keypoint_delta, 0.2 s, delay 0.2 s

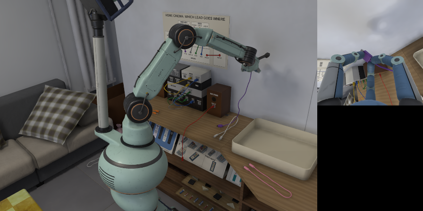R 489 534 1444, 37 53 76, -23 85 -48, 14, tips 0 -24 145, 8 7 137, -8 7 136. Base. Camera 923, -3 45 89, 100 7 0

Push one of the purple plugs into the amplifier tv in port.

R502473499496512495502490507t500519490i490492492m510491492 B500500500
